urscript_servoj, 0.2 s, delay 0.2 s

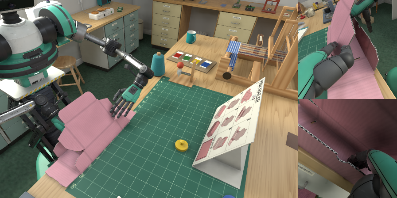R joints 27 48 -70 133 -10 -77 75, 370 -82 889, 23 2 -97, 97 7 24, 95, tips 15 -12 123, 22 106 124, 8 90 127, -12 107 121, -28 104 103. L joints 46 43 -45 79 105 -85 -57, 442 167 928, -32 -17 -93, -12 98 -14, 46, tips 53 -88 75, 26 -145 96, 4 -153 102, -17 -145 97, -40 -122 87. Torso joints 329. Base. Camera 949 -414 1615, -39 66 -64, 85 53 3
servoj([0.4745, 0.8417, -1.2141, 2.3165, -0.1686, -1.3481, 1.3141]) # right
rq_move(1) # right
set_thumb([0.015, -0.012, 0.123]) # right
set_index([0.022, 0.106, 0.124]) # right
set_middle([0.008, 0.090, 0.127]) # right
set_ring([-0.012, 0.107, 0.121]) # right
set_little([-0.028, 0.104, 0.103]) # right
servoj([0.7969, 0.7555, -0.7920, 1.3801, 1.8379, -1.4783, -0.9948]) # left
rq_move(134) # left
set_thumb([0.053, -0.088, 0.075]) # left
set_index([0.026, -0.145, 0.096]) # left
set_middle([0.004, -0.153, 0.102]) # left
set_ring([-0.017, -0.145, 0.097]) # left
set_little([-0.040, -0.122, 0.087]) # left
set_torso([0.329])
set_base([0.000, 0.000, 0.0000])

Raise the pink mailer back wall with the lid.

servoj([0.4266, 1.1676, -1.1349, 2.3773, -0.0841, -1.1053, 1.3938]) # right
rq_move(0) # right
set_middle([0.004, 0.102, 0.126]) # right
set_little([-0.028, 0.104, 0.102]) # right
servoj([0.7970, 0.7542, -0.7944, 1.3793, 1.8343, -1.4782, -0.9961]) # left
set_thumb([0.052, -0.088, 0.074]) # left
set_index([0.027, -0.144, 0.097]) # left
set_middle([0.004, -0.153, 0.103]) # left
set_little([-0.040, -0.123, 0.085]) # left
set_base([0.000, 0.000, -0.0002])
